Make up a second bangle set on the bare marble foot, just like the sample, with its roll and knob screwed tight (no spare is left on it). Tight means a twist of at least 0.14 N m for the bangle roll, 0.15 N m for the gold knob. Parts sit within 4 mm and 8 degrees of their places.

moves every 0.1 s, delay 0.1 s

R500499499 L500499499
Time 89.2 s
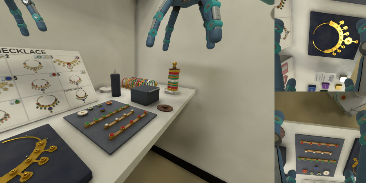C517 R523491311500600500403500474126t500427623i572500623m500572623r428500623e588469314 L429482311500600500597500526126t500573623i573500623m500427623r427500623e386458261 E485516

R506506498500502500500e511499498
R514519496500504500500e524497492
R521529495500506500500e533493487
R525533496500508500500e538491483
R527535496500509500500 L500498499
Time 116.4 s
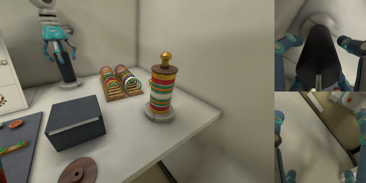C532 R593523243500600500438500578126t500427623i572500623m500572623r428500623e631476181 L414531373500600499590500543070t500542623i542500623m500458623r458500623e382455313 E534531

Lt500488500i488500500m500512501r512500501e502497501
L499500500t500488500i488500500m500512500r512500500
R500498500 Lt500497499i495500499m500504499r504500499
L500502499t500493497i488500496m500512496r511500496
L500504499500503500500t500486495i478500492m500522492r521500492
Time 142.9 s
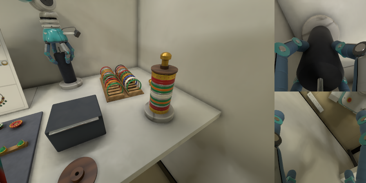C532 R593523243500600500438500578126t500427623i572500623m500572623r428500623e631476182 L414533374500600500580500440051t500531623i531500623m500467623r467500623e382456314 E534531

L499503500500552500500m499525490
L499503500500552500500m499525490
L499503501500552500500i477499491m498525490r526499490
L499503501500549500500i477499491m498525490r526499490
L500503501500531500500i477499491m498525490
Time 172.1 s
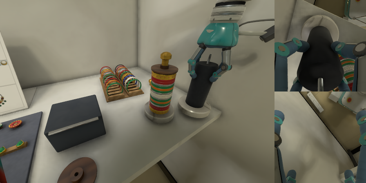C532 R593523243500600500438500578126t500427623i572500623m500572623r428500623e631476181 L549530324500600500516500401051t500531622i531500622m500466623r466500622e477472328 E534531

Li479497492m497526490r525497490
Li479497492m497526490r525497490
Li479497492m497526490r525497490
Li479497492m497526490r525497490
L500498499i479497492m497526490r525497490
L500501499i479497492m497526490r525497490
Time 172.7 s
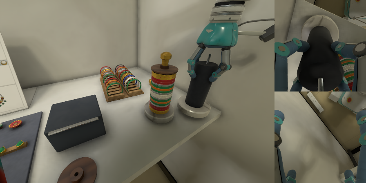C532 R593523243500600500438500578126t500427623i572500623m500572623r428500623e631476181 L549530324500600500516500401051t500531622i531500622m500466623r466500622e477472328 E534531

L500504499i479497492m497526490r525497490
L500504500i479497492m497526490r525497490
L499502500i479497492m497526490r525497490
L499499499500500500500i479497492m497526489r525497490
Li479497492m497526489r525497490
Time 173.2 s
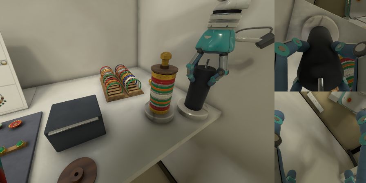C532 R593523243500600500438500578126t500427623i572500623m500572623r428500623e631476181 L549533324500600500516500401051t500531622i531500622m500466623r466500622e477473328 E534531

Li479497492m497526489r525497490
Li479497492m497527489r525497490
R495499500500501502500t500508500i492500500m500492500r508500500 L499498499t500493498i489498497m498514496r513498496
R488500501500504507500t500512500i488500500m500488500r512500500 L499498500t500500501i499500500m500501500r501500500
R482501503500507511500t500511500i489500500m500489500r511500500 L499496500t500502500i501500500m500499500r499500500
R479501504500508513500t500509499i490500499m500490499r510500499 L500494500t500503500i502500500m500498500r497500500
R477500504501509515500t500506500i490500500m500490500r510500500 L500487500t500503500i503500500m500497500r497500500
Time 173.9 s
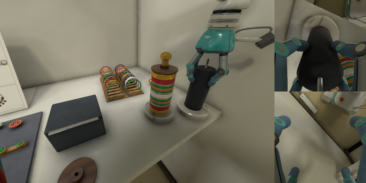C532 R588523244490600500443495582110t500438624i561500624m500561624r439500624e631478182 L549533325500600499516500401054t500532623i532500622m500464623r465500623e477473328 E534531

R476499504501509516500t500505500i489500500m500489500r511500500 L499477499t500508500i509500500m500493500r492500500
R477499505501509516500t500505500i490500500m500490500r510500500 L498469499t500511500i512500500m500491500r490500500
R478499507500509516500t500506500i496500500m500496500r504500500 L499463500t500510500r493500500
R478498508499509515500t500508500i497500500m500497500r503500500 L500459500
R476497509499510515500t500500501i494500499m500494499r506500499 L501457499
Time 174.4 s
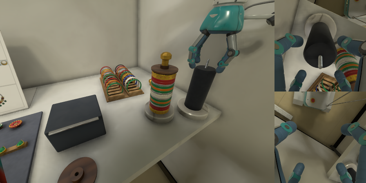C532 R575524247462592504461480590087t500448623i548500623m500548623r452500623e630484182 L549521325500600500516500401074t500543623i543500623m500456623r455500623e477467328 E534531

R474496510498510515500t500509500i479500497m500479497r521500497 L494460502
R474494511496510515500t500502500i499500500m500499500r501500500 L484466510i501500500
R474492512495510514500t500502499i500500501m500500501r500500501 L474477519i501500500
R475491514495510514500i510500501m500510501r490500501 L466490527i501500500
R477490515495510514500 L461498531i501500500
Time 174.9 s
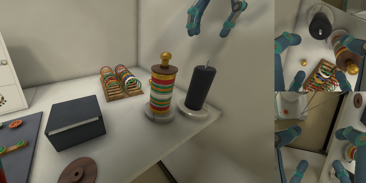C532 R559521254437577509488479597073t500454623i541500623m500541623r459500623e628494188 L541502331500600500516500401078t500546623i546500622m500455623r455500623e467457332 E534531

R478489517495510514500 L459499532i500500501
R478488517496511514500 L458500532
R479487517496511515500 L458503531
R479487517495510515500 L459509529500498501500
R478488517495510514500 L460514527499495502500
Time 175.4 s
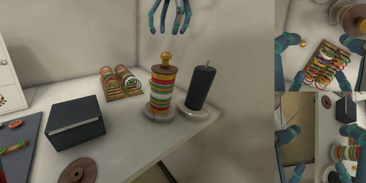C532 R548516263422561516510487599079t500453623i546500623m500546623r454500623e625499193 L521503347500600500516500401078t500546623i546500623m500455623r455500623e449458336 E534531

R477489517495510514500 L462519525499493503500
R477490517496510514500 L464525524500492504500
R477490517496511514500 L467529523500491504500
R476489518495511514500 L469529523499491503500
R476489518495510514500 L471526521499491503500
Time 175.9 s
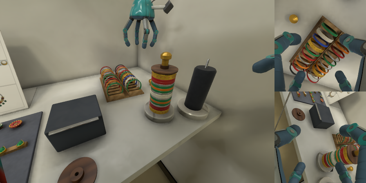C532 R536510273413540527531502595079t500453623i546500623m500546623r454500623e620507200 L500516361495600498529499404078t500546623i546500623m500455623r455500623e435464338 E534531

R478489519496510514500e490511512 L474523518500492503500
R480489519496510515500e490510512 L481516512500495502500
R482488520495510515500e489510512 L491506505e496499500
R482487522494511514500e488508515
R482487525494511513500
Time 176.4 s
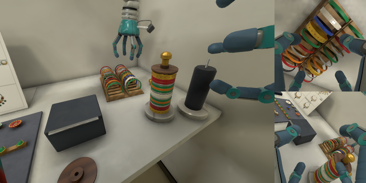C532 R524504285411519541545522587079t500453623i546500623m500546623r454500623e614513207 L489527369491599496539500408078t500546623i546500623m500455623r455500623e430468338 E534531

R481486532493510513500
R480485539491509512500
R481484543490509512500
R483485545490509512500
R484485546490509512500
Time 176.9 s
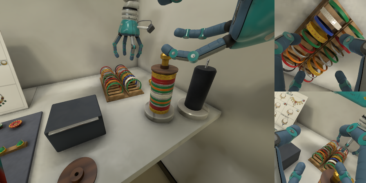C532 R514497304417506555552546572079t500453623i546500623m500546623r454500623e604514223 L489527369491600496539500408078t500546623i546500623m500455623r455500623e430467338 E534531

R483485546490509512500
R484486543491508511500
R487488536492507509500
R492491524494506506500
R497496510
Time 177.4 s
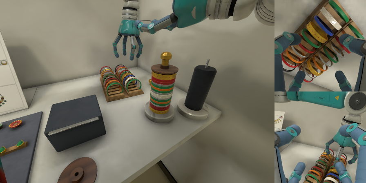C532 R505490328425500567549568554079t500453623i546500623m500546623r454500623e586515238 L489527369491600496539500408078t500546623i546500623m500455623r455500623e430467338 E534531

hold
R500498499
hold
Lt500502501i503500500m500498501r497500501
Lt500508502i512500500m500492502r486500501
Lt500516502i533500496m500483502r469500498
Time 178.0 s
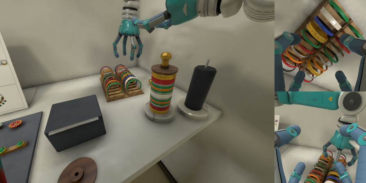C532 R504489331427500569549571551079t500453623i546500623m500546623r454500623e583515240 L489527369491600496539500408081t500547623i547500623m500453623r453500623e430467338 E534531

Lt500519501i542500489m500478500r461500490
Lt500517499m500481498r464500485
Li520500489r480500489
Lt500506499i511500492r489500492
Lt500503499r495500496
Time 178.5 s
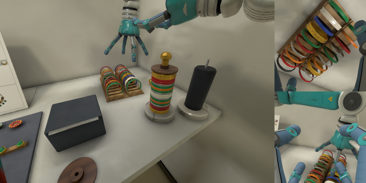C532 R504489331427500569549571551079t500453623i546500623m500546623r454500623e583515240 L489527369491600496539500408126t500571624i594500611m500428623r407500611e430467338 E534531

hold
L499502499t500491500m500509500
L500508499t500488500m500512500
L500513499t500489500m500511500
L499514499t500492499m500511499
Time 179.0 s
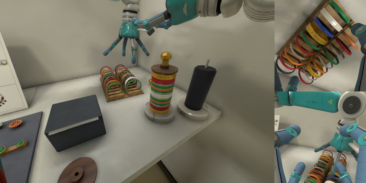C532 R504489331427500569549571551079t500453623i546500623m500546623r454500623e583515240 L489531369491599496539500408109t500561624i596500609m500439623r404500608e430469338 E534531

L499513499t500494500m500511500
L500512499t500495500m500512500
L500512500t500494500m500512500
L500514499t500493500m500512500
L499511499t500492500m500512500
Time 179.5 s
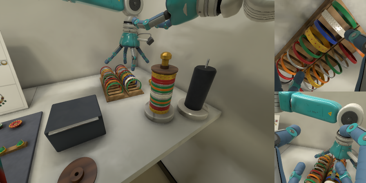C532 R504489331427500569549571551079t500453623i546500623m500546623r454500623e583515240 L489538369491600496539500408085t500553623i596500609m500454623r404500608e431472338 E534531

L499504499t500492500m500512500
Lt500492500m500512500
Lt500493500m500512500
Lt500489500m500512500
Lt500488500m500513500
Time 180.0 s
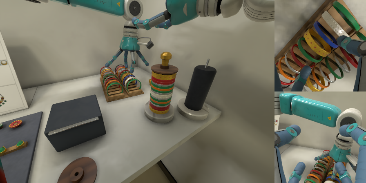C532 R504489331427500569549571551079t500453623i546500623m500546623r454500623e583515240 L489541369491599496539500408056t500541624i596500609m500471623r404500608e431474338 E534531

Lt500487500m500511500
Lt500487500m500506500
Lt500487500m500504500
Lt500497499m500505498
Lt500493496i498500501m500513494r502500501
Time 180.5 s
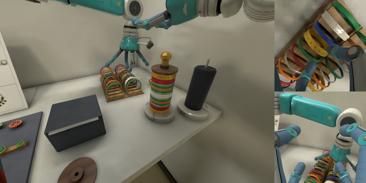C532 R504489331427500569549571551079t500453623i546500623m500546623r454500623e583515240 L489541369491600496539500408023t500521623i596500609m500484623r404500608e431474338 E534531

L499502500t500497499i499500500m500503499r501500500
L498511500t500491497i499500501m500508496r501500501
L498516499500499500500t500488495i499500501m500513492r504500503
L499514499t500502502i503500497m500494503r499500499
L500509499t500503502m500496503r499500499
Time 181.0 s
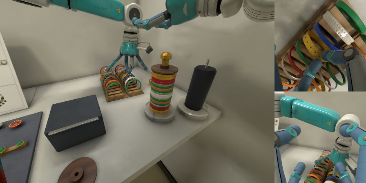C532 R504489331427500569549571551079t500453623i546500623m500546623r454500623e583515240 L488546369491599496540500408000t500510619i593500611m500497617r407500611e431476338 E534531

L500503499t500506504i503500497m500487506r497500497
Lm500487506
L499503499t500501501m500485507r499500499
Lm500483508
Lm500481509
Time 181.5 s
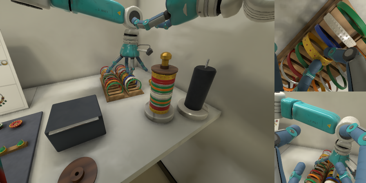C532 R504489331427500569549571552079t500453623i546500623m500546623r454500623e583515240 L489547370491600496540500408010t500516623i593500612m500493618r404500608e431477338 E534531

Lt500495500m500493506
R499499502 Lm500495505
R499499503 Lt500495500m500497505
R498499503 Lt500495500m500496505
R498499503 Lt500499500
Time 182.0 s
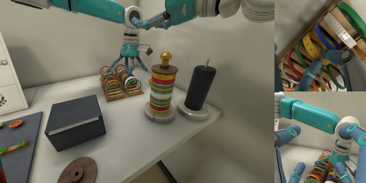C532 R504489332427500569549571552079t500453623i546500623m500546623r454500623e582514240 L489547370491600496540500408003t500512624i593500612m500495618r404500608e431477338 E534531

R498499502 Lt500500499m500496505
R497499502 L499500499m500497505
R497499502 L499491498
R497498502 L499477497m500498504
R497497501 L500461496m500503501
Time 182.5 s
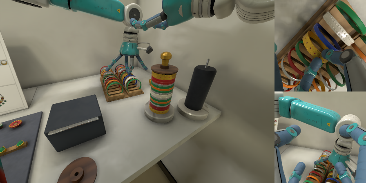C532 R503490333427500569549571551079t500453623i546500623m500546623r454500623e581514241 L489544369491599496540500408005t500512623i593500612m500494623r404500608e431476338 E534531

R497497501 L501451492500498500500t500496499m500504498r500500501
R497498502 L502447486501494499500t500498500m500503499
R497500502 L502446481501491498500t500496500
R497499502 L503447477501489498500t500496501
R497498501 L504449474502488498500t500496500
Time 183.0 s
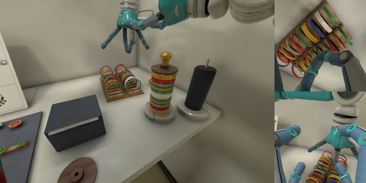C532 R501490335427500569549571551079t500453623i546500623m500546623r454500623e580513242 L490515361494600497551500414000t500508623i593500611m500496623r404500609e426462337 E534531

R497499501 L504452474502488498500t500495500m500501500
R497499501 L503453474501488498500t500497498m500505498
R497498501 L503454474501489498500t500494496i501500500m500510494r503500503e498477495
R498498502 L503456476501490498500t500494496i498500502m500511494r505500504e498476494
L502461479501491498500i496500503r505500504e500481495
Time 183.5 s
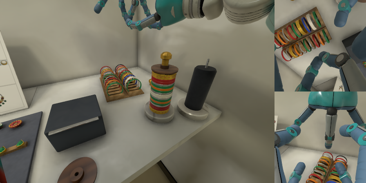C532 R500490336427500569549571551079t500453623i546500623m500546623r454500623e579513243 L492492349498600499567501426000t500506623i593500611m500497623r405500610e423452335 E534531

R499499501 L501471485500493498500i495500504r505500504
L500486493i496500503r505500504
L500496498500499500500i496500503r505500504
Li498500502
Li498500501r501500501
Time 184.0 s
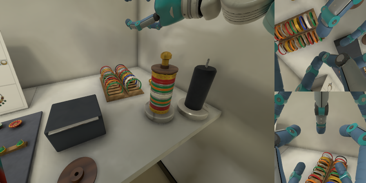C532 R500490337427500569549571551079t500453623i546500623m500546623r454500623e578512243 L493483344500600500573500432000t500506623i587500616m500497623r413500616e423446333 E534531

R502498496 L499505503500502500500t500495497i499500500m500508495
R506498492 L498519510499505501500t500500499i504500497m500500498r496500497
R511498489 L497532517499508502500t500507500i511500491m500491500
R512498488e514503491 L496540522499511502500t500509500i510500492m500487500r492500493
R509498490 L496544524499512502500m500489501
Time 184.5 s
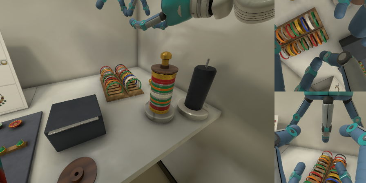C532 R504490333427500569549571551079t500453623i546500623m500546623r454500623e581514241 L492493349498600499567500425003t500510623i588500615m500493622r411500615e423451334 E534531

L496546525499512502500r494500495
L496547525499512502500i504500497
L495546525499512502500
L494546523499512502500i504500497
L495545519499511502500i503500497
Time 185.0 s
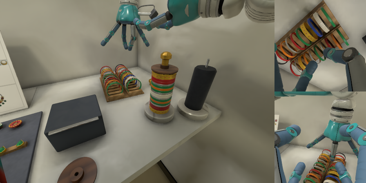C532 R505490331427500569549571551079t500453623i546500623m500546623r454500623e584514240 L489523365493600496546500411018t500516623i593500612m500484623r405500609e427466337 E534531

L496544513499508501500i503500497r499500499
R500498499 L499540507i503500497
L500529503
L500512501
L500502499
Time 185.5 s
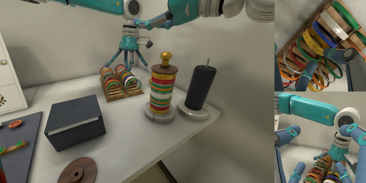C532 R505489331427500569549571551079t500453623i546500623m500546623r454500623e584514240 L489541369491600496539499408018t500516623i593500611m500484623r405500610e430475338 E534531

hold
L499498499
hold
L500498499
L500504500
L500512501
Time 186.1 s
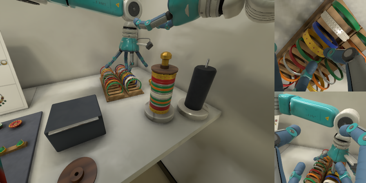C532 R505490331427500569549571551079t500453623i546500623m500546623r454500623e584514240 L489542369492600496539500408018t500516623i593500611m500484623r405500610e430476338 E534531

L500513501
L500510500
L499505499
hold
hold
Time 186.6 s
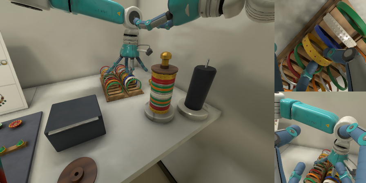C532 R505490331427500569549571551079t500453623i546500623m500546623r454500623e584514240 L489547369492600496539500408017t500516623i593500611m500485623r405500610e431478338 E534531

hold
R498498500 Lt500497500m500502500
R497498501 Lt500495500m500504500
R497498501
R498498501 Lt500495500m500504500
R498498501 Lt500498498i503500497m500504498r499500499
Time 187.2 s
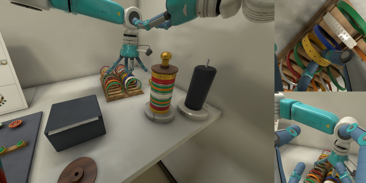C532 R505490332427500569549571551079t500453623i546500623m500546623r454500623e583514240 L489548369491600496539500408012t500512624i593500611m500487623r405500610e431478338 E534531

R497499502 L500496499t500495496i501500500m500508495r502500501
R497499502 L500488500i498500502r504500503
R498498501 L501478500t500493497i496500503m500508496r505500504
R497497501 L501464498t500494498i495500504r503500502
R497498501 L500453495500499500500t500495498m500507497
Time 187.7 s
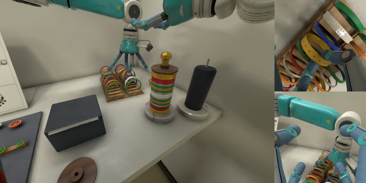C532 R503490333427500569549571551079t500453623i546500623m500546623r454500623e582513241 L489539369492600496539500408010t500511623i590500614m500488622r413500616e430474338 E534531

R497498501 L501448489501495500500i497500502
R497499502 L503448482501492499500i499500500e492473498
R497499502 L502450476501489498500e490472497
R496499501 L500451473501488498500i498500501e488477496
R496499501 L500452473501488498500i495500503e489478495
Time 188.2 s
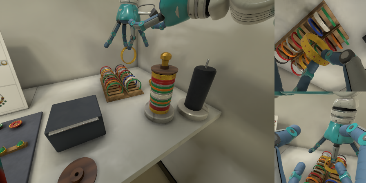C532 R502490335427500569549571552079t500453623i546500623m500546623r454500623e580513242 L490512359495600497553500415010t500511623i587500616m500488623r416500618e424460336 E534531

R497498502 L502452474502488498500t500495498m500508496e493478495
R497498502 L503452475501488498500i495500503m500509496r497500498
R497498501 L502453476501489498500i496500502
R498498501 L501460478501490498500t500494497
R498498501 L502469482501492498500
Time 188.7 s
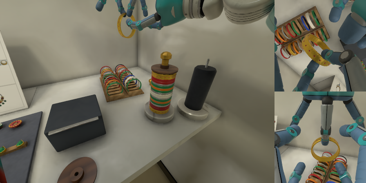C532 R500490336427500569549571551079t500453623i546500623m500546623r454500623e579512243 L491489347499600499569500428010t500512623i581500619m500489623r415500617e422451334 E534531

L502482489
L501493496500499500500
hold
hold
R492501507501496501500
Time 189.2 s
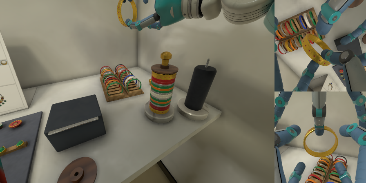C532 R500490336427500569549571551079t500453623i546500623m500546623r454500623e579512244 L492483344500600500573500431009t500511623i580500620m500488623r414500617e422447333 E534531

R485504515501493502500
R484504517501496501500
R486502512
R492499506e490497505
Re498497502
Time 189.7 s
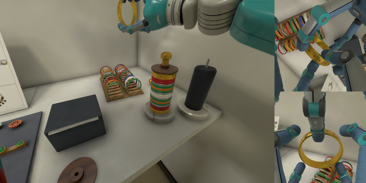C532 R493492343423498564544571555079t500453623i546500623m500546623r454500623e572508248 L492483344500600500573500431009t500511623i580500620m500488623r414500617e423447333 E534531

R500498500500500500500
hold
hold
Rt500504500i496500500m500496500r504500500
Rt500512500i488500500m500488500r512500500
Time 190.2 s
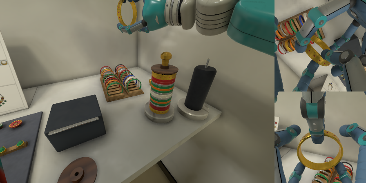C532 R493492343423498564544571555079t500454623i546500623m500546623r454500623e571508249 L492483344500600500573500431009t500511623i580500620m500488623r414500617e423447333 E534531

Rt500512500i488500500m500488500r512500500
Rt500502500i496500500m500496500r504500500
Rt500501500i495500499m500494499r506500499
Rt500501499
Rr505500499
Ri496500499r505500499
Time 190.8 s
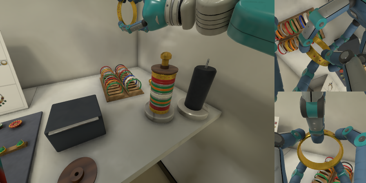C532 R493492343423498564544571555065t500461623i538500623m500539623r461500623e571508249 L492483344500600500573500431009t500511623i580500620m500488623r414500617e423447333 E534531

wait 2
Lt500497498m500504498r499500500
Lt500499500m500501500
Lt500501500m500498500
Lt500503500m500497500
Lt500504500m500496500r501500501
Lt500505500i505500497m500495500r498500499
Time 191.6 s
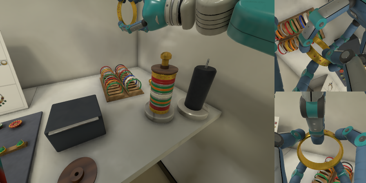C532 R493492343423498564544571555065t500461623i538500623m500539623r461500623e571508249 L492483344500600500573500431013t500513623i580500620m500487623r414500616e423447333 E534531

Li510500494r494500496
Li513500492
Li511500493r493500494
Li507500495r494500495
Li503500497r494500495
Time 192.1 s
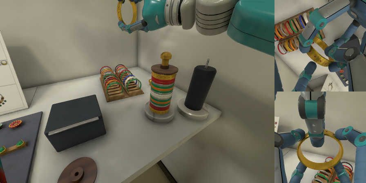C532 R493492343423498564544571555065t500461623i538500623m500539623r461500623e571508249 L492483344500600500573500431023t500518623i594500611m500482623r409500613e423447333 E534531

Li502500498r497500497
L500493500r498500498
L500485500
R505499493 L500484499
R515501484 L500490499
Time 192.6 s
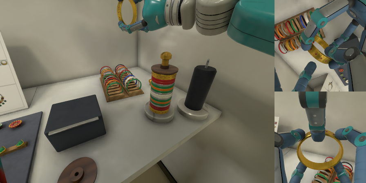C532 R493492343423498564544571555065t500461623i538500623m500539623r461500623e572508248 L492480344500600500573500431023t500518623i596500609m500482623r404500609e423446333 E534531

R524503479499500499500 L499500499
R528504479496501497500 L496508500500502499500
R524504483492502493500 L493514502500503499500
R519503488488502490500 L493516503501504499500
R517502492486503489500 L493517503501504499500
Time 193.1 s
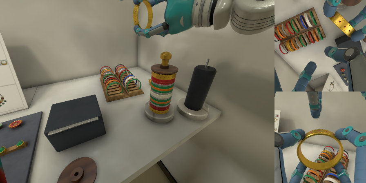C532 R505495334424506565549572550065t500461623i538500623m500539623r461500623e587507243 L491483344501600500571499430023t500518623i596500609m500482623r404500609e421447333 E534531

R517501495486504489500 L492518504501505499500
R517501496486504489500e513474503 L491520505501505499500
R517501496486503489500 L491521505501505499500
R517502495486503489500 L490522505501505499500
R517503495486504488500 L489523505501506499500
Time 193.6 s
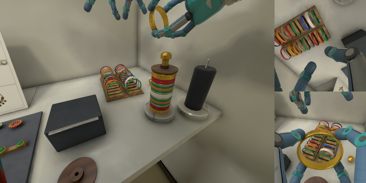C532 R515498332433539564566570527065t500461623i538500623m500539623r461500623e596493243 L487494347502600501564500423023t500518623i596500609m500482623r404500609e415452333 E534531

R517503495485504488500 L490522505500506499500
R516504495485503489500 L490521505500505499500
R516504495486503489500m500495499 L490521504501505499500e490505497
R516503496486503488500 L490520504501505499500e488504496
R516502497486504488500 L490519504501505499500
